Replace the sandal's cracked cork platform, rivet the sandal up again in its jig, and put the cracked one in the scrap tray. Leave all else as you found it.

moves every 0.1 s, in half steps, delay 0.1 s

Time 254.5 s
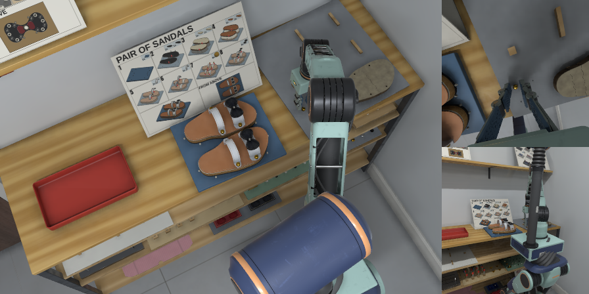C567 R551846435499600499591501542024e548720368

R500500500500500500503
R498504499
R498508499
R499510497500500500496
R501510496
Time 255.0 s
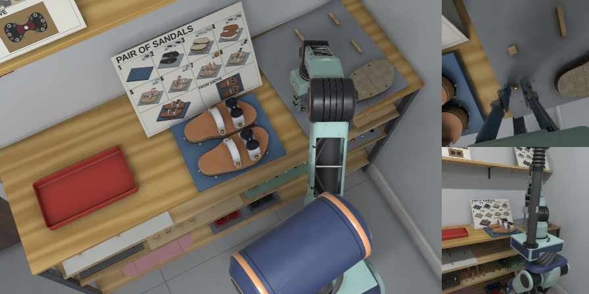C567 R551847434499600500591501542027e548721368

R499510497
R498508499
R500506500
R500506500
R502504501
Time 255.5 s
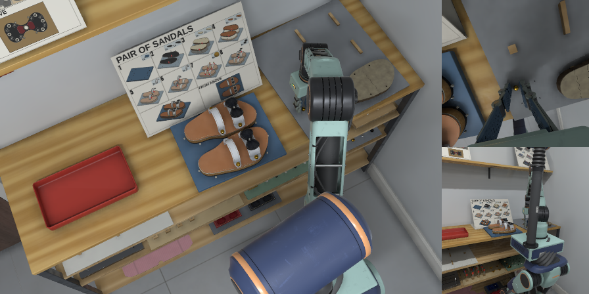C567 R551850434499600500591501542023e548721369

hold
R500502500
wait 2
R501502498500500500490
R498502499500500500490
R498502499500500500485
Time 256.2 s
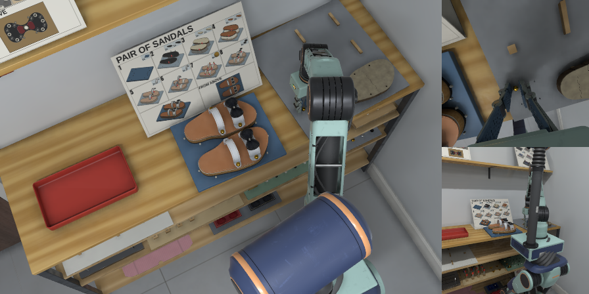C567 R551850434499600500591501542015e548721369

hold
hold
hold
hold
hold
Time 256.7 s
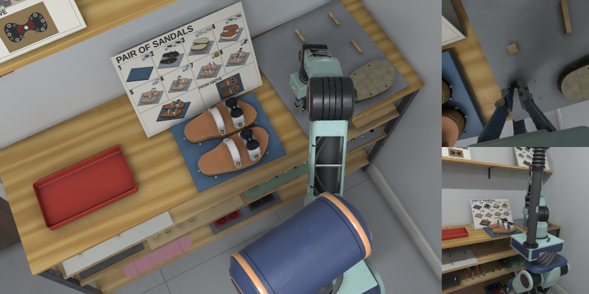C567 R551850434499600500591501542012e548721369

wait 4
R500500500500500500514
R500500500500500500506
hold
R500502500
hold
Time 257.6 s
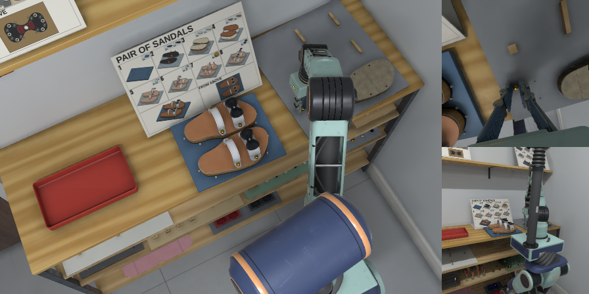C567 R551850434499600500591501542018e548721369

R499502502
R498502503
hold
R498500503
hold
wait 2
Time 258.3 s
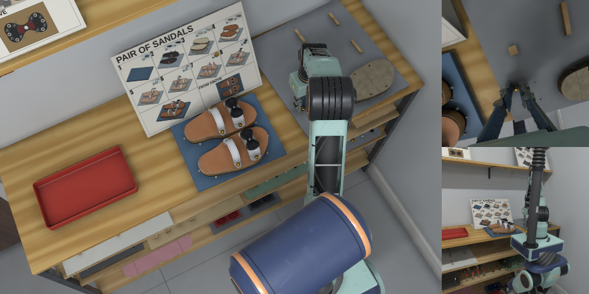C567 R551850435499600500591501542018e547722369

R501500498500500500489
hold
hold
hold
hold
hold
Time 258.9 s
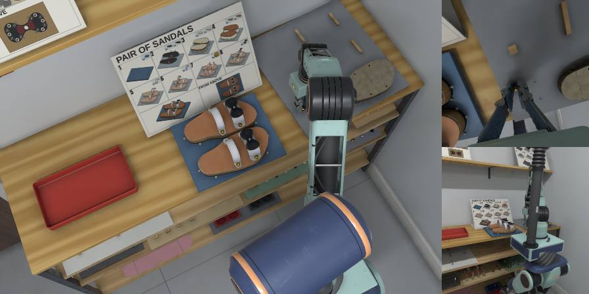C567 R551850434499600500591501542012e547722369

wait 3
R499498502
R499496502
R499494502
R499492502
hold
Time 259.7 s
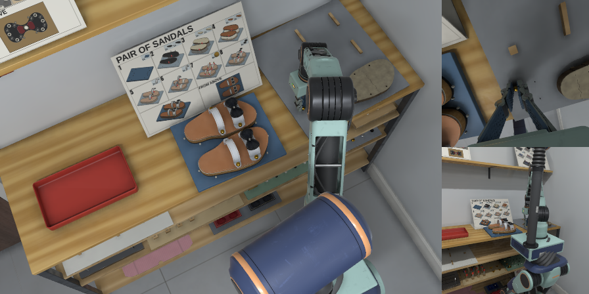C567 R551849435499600500591501542012e547721369

hold
hold
R499486497
R495468494
R476456489
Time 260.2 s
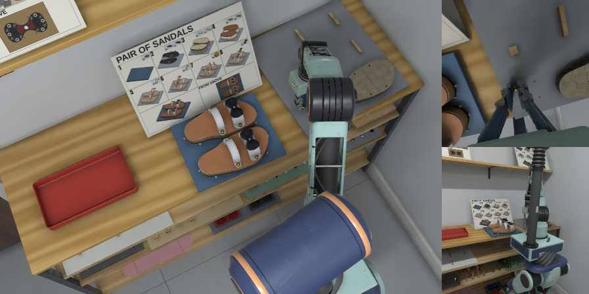C567 R550847434499600500591501542012e547721368

R460452485
R453450480
R453450477
R451460476
R446472473
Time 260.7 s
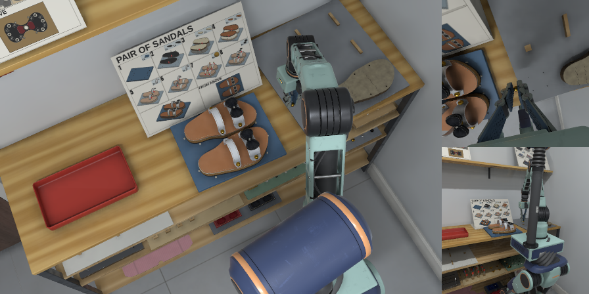C567 R539833429499600500591501542012e544714358

R441478469
R438478467
R437482469
R437486469
R435488468
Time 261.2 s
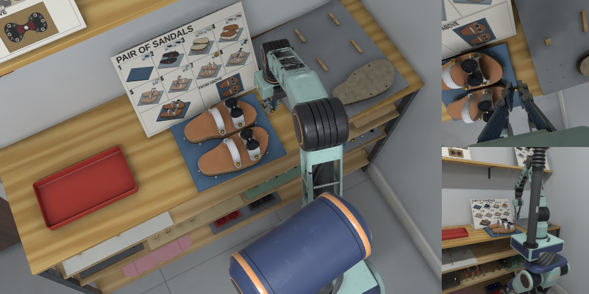C567 R522827421499600500591501542012e540710350

R435492468
R435498468
R437502469
R437500469
R438498470
